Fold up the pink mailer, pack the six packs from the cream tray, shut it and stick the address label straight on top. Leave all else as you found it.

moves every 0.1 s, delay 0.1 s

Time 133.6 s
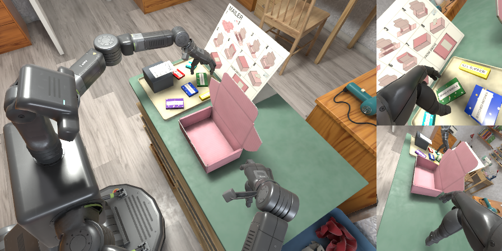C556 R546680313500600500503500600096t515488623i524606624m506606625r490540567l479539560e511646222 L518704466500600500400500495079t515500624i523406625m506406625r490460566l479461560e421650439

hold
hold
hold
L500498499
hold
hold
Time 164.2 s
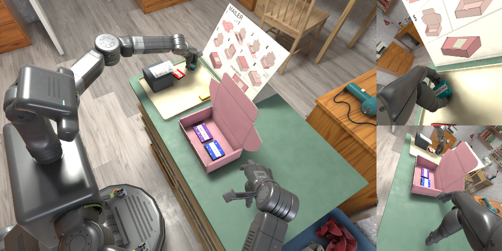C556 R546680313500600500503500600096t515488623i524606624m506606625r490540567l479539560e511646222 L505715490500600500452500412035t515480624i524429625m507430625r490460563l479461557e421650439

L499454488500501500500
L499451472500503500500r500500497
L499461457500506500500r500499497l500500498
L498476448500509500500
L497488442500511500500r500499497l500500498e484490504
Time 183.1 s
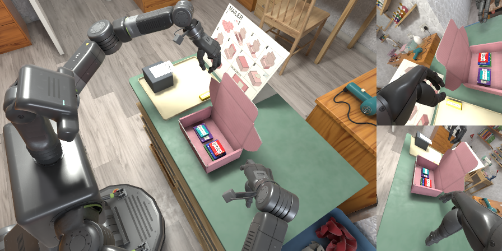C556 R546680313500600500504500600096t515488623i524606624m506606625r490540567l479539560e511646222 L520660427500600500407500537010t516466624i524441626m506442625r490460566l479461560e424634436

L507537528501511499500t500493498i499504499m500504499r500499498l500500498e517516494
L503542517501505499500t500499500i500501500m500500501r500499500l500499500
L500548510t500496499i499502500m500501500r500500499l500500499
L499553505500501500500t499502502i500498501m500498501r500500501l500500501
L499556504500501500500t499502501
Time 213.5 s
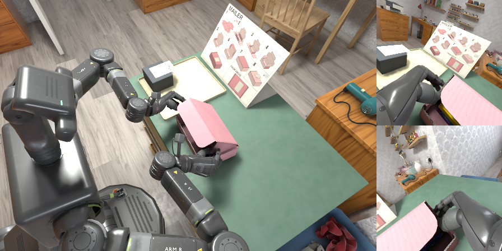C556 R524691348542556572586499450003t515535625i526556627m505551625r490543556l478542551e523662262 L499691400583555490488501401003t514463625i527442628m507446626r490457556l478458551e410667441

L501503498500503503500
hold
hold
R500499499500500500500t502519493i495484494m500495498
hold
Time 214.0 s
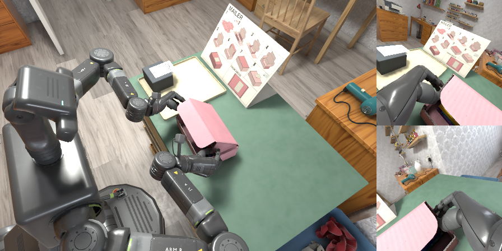C556 R524691348542556572586499450003t515535625i525556627m505551625r490543556l478542551e523662262 L499692400582556490487501401003t514463625i523443628m506447625r490457556l478458551e410667441

Lt504479493m500503499
L499503498499502502500
hold
Rt501516495i497487495m500497498 L500503498t502481494i497518494m500502499
Rt500506498i499495498m500499499 Lt502484494i498516494m500501499
Rt500499500i500501500m500501500 Lt501486496i498515495m500499500
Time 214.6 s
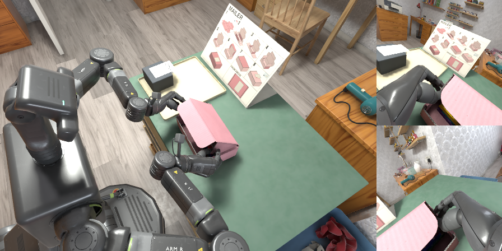C556 R525691347544555571586499449003t515534625i525555627m505550625r490543556l478542551e523663262 L499692400582556489487501401003t515463625i524443627m506447626r490457556l478458551e410667441

Rt500499500i499501500m500501500 Lt501487496i497514495
Rt500499500i499501500m500502500 Lt500490497i496513495m500502498
Rt500498500i499502500m500503500 Li497513496m500503498
Rt500495499i500506499m500507500r500499501l500500501 Lt500491497m500502499r500500501
Rt500490499i500514499m500514500r500498504l501498503 Li497512496m500501500l501501501
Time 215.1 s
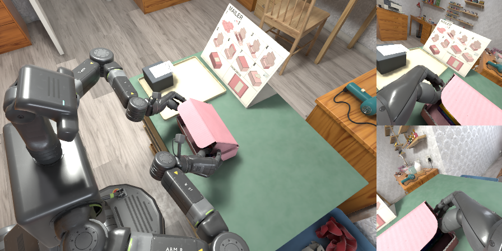C556 R525691347542556571586499450009t515531625i524558627m505553625r490543556l478542551e523662262 L499692400582556489486500401003t516463625i526442628m506447624r490457556l478458551e410667441

Rt500493500i499513498l501498505 Lr500501501
Rt500497500i499506499m501509500r500499507l500499503 Lt499491498r500501501
Rt500501500i500499499r500499505l500500502 Lr500501501l500500501
Rt500502500i500497500r500499504l500500502 Lr500500501
Rr500500502
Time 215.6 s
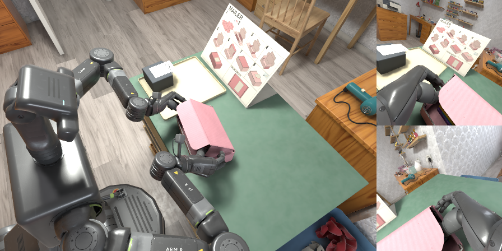C556 R525691347542556572586499450029t515524624i524569625m506567625r490540563l478540556e523662261 L499692399582557488486500401002t516463625i525444627m506448624r490458558l478459553e410667441

Rr500500502l500500502 Lr500500501l501500501
hold
Rl500500502 Lt500492498
R497502498499499501500
R493508495499498502500l501499501e497513493
R488512490499496501500t500501500e494521486
R483510485500492500500e493521476
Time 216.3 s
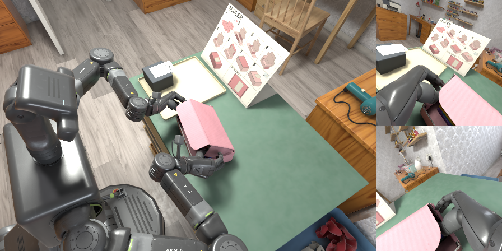C556 R523694346540557572587500451027t515525624i523568625m506568625r490540566l479539559e523664261 L499692399581557488485500401002t516463626i525444627m506448624r490458559l479459554e409667441

R486503479498487504500t499495500i500506500m500506500e492506457
R496496474494481514500t499494500i500507500m500507500e486490431
R506490471491477521500e477479418
R511483473493473516500e470474420
R515474480501470496500t500493500i500506500m500506500
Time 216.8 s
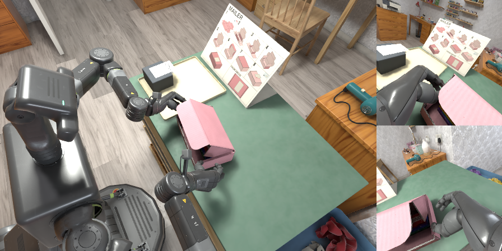C556 R519695336511567573596512474039t515520624i523574625m506574625r490540566l479539559e516665235 L499692399581557488485500401002t516463626i525444627m506448624r490458559l479459554e409667441

R520465491502471483500t500488500i500511500m500511500
R519460509490478487500t501485500i500515500m500515500
R516457526478486495500
R510458539470488500500i500505500
R504463545467487501500t500498500e536458587
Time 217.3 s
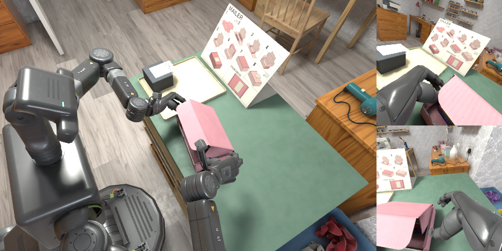C556 R527676337488581558599504516070t515505624i523590625m507590625r490540566l479539559e512654224 L499692399581557488485500401002t516463626i525444627m506448624r490458559l479459554e409667441

R494472551469486503500e525457593
R484486555475487505500
R478498557479487507500
R475504559480487507500
R474506559481487507500
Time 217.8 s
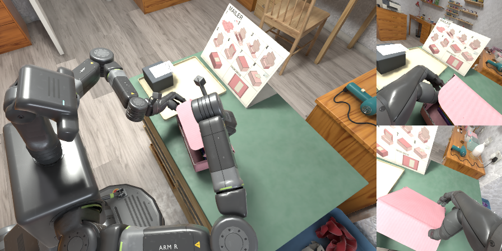C556 R521669362471595510591524533072t515503624i523590625m507591625r490540566l479539559e523637269 L499693399581557488485500401002t516463626i525444627m506448624r490458559l479459554e410667441

R473506559481488507500
R480504542486491505500e475491562
R490502519
hold
hold
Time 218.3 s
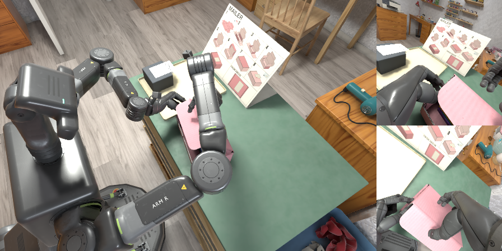C556 R512671382464591482583540539072t515503624i523590625m507591625r490540566l479539559e514632303 L499693399581557488485500401002t516463626i525445627m506448624r490458559l479459554e410667441

hold
hold
R496506495502507497500
R493514491503513494500 Lt499488496i497512496m500502499
R493519491502512495500 Lt500482494i496515495m499505498
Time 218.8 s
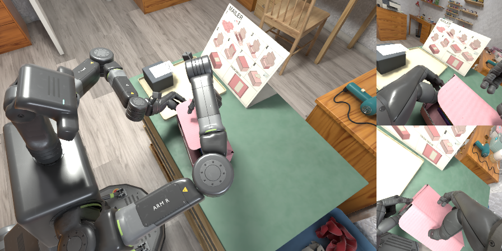C556 R511673381465593486586537534072t515503624i523590625m507591625r490540566l479539559e514633302 L499693399581557488485500401001t516463626i525445627m506448624r490458559l479459554e409667441

R496518495501506498500 Lt500485495i496512496m499504498r500500499l500500499
R498512498 Lt500495499i498504499m500501500l500500499
Lt500501500i500499500m501498500r500500501l500500501
Lt500502500i501497500m501497500r500500501l500500501
Lt500502500i501494501m500497500
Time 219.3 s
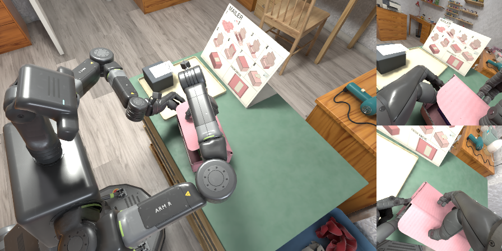C556 R510679380467594490590534528072t515503624i523590625m507591625r490540566l479539559e516636300 L499693399581557488485500401002t516463626i525445627m506448624r490458559l478459553e409667441

Lt500502499i500495500m500497500
Lt500505499i500491499m500494500r500500501l501500501
Lt499508499i499486497m500489500r500501503l500500502
Lt499508500i499486498m500489501r500502503l500500503
Lt499505500i499494499r500502503l500500502
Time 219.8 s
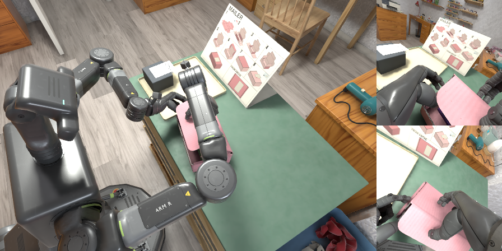C556 R510679380467594490590534528072t515503624i523590625m507591625r490540566l479539559e516636300 L499693399581557488485500401019t516471625i524435625m507438624r490459562l478459555e409667441

Lr500501503l500500502
Rt500501500 Li500503500
L499500499500502500500
L494504501500510500500r500499501l500501501
L488507502500518500500
L479507502500519500500
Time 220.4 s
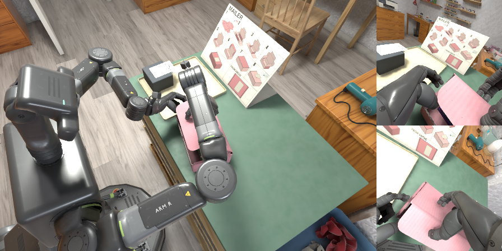C556 R510679380467594490590534528072t515503624i523590625m507591625r490540566l479539559e516636300 L499694399580557483480500402026t515474625i524433625m507433625r490460565l478460558e406667442

L474504502500517500500t500502500i500498500m500497500l501500501
L476498511500520500500t500507500i500493500m500492500
L481493523500526501500m500493500l501501501
Rt501501500 L485489529501528501500t500501500i500498500m500498500
L493487523502523500500t500504500i500496500m500496500
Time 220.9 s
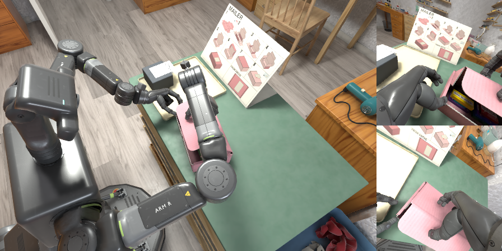C556 R510679380467594490590534528072t515503624i523590625m507591625r490540566l479539559e516636300 L488696402571558459450500413035t515478625i524428625m507428625r490459566l479460559e375658445

L502488515503517500500t500509500i500491500m500491500
L506490511503515501500t500515500i500485500m500485500
L506491511504514502500t500517500i500483500m500483500
L506491512504514501500t500518500i500483500m500483500
L508492510506515502500t500518498i500484499m500483500
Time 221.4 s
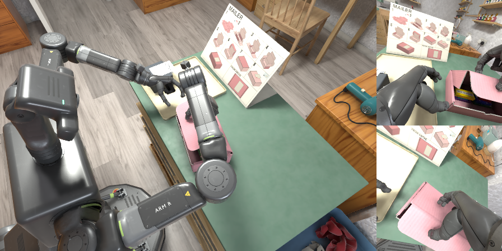C556 R510679380467594490590534528072t515503624i523590625m507591625r490540566l479539559e516636299 L487691412550562439422501438066t515493625i524412626m507412625r490459566l479461560e368651444

L514492509510519503500t500513498i500489499m500487500
L519492505514522504500i500494499e532501506
L521492504516524505500e539503505
L525494503520529506500i500499500e552500503
L533492502525536507500
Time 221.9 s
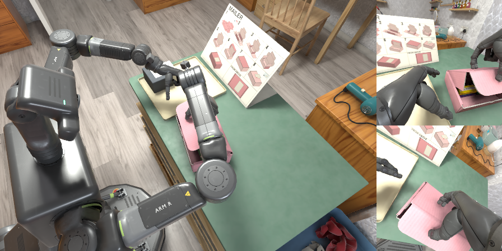C556 R510679380467594490590534528072t515503624i523590625m507591625r490540566l479539559e516636300 L492688416528573438407505464096t515512623i524395624m507394625r490459566l479461560e380649446

Rt500501500 L541496495528539504500
L547500488527537498500
L550506480526536493500
L551510475525535490500e567499473
L544515473521530490500e556501473
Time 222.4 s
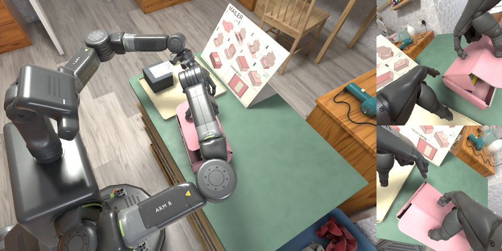C556 R510679380467594490590534528072t515503624i523590625m507591625r490540566l479539559e516636299 L514688415494596474406503533096t515512623i524396625m507393625r490459566l479461560e417647441

L534521474517523492500e542505476
Rt499502500 L520528478510514495500e526512484
Rt499502501 L510533480505506498500
L503527486
R500499499 L500512493500500499500
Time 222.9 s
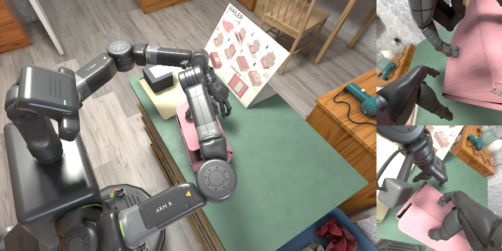C556 R510679380467594490590534528072t515503624i523590625m506591625r490540566l479539559e516636300 L529701404499600500423499564096t515512623i524396625m507393625r490459566l479461560e436651430

L499501498
hold
hold
Rt499501499
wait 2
Rt499502500
